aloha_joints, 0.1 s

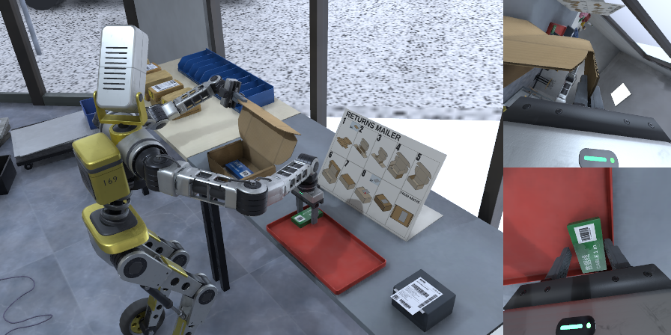R joints 86 62 -97 86 -91 79 21, 471 -379 825, 0 0 -100, -4 100 0, 62. L joints 54 30 -29 66 129 -79 41, 547 113 1035, 0 -100 0, 39 0 92, 2. Torso joints 348. Base. Camera -350 -1436 1948, 42 71 -57, 83 -55 -7
[0.934, 0.518, -0.500, 1.160, 2.258, -1.387, 0.720, 0.02, 1.493, 1.086, -1.687, 1.500, -1.590, 1.387, 0.373, 0.56, 0.348, 0.000, 0.000, 0.000]

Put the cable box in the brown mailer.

[0.935, 0.518, -0.500, 1.158, 2.258, -1.389, 0.721, 0.00, 1.487, 1.087, -1.688, 1.499, -1.593, 1.379, 0.372, 0.56, 0.348, 0.000, 0.000, 0.000]
